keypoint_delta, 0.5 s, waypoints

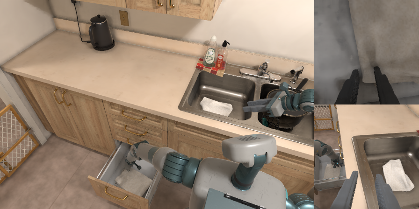R 414 747 716, -57 64 51, 67 0 74, 36. L -257 1664 908, -17 96 22, -51 10 -85, 30. Camera 1834, -1 71 70, 100 2 0

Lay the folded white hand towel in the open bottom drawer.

R500500500 L499502500501499501501499501
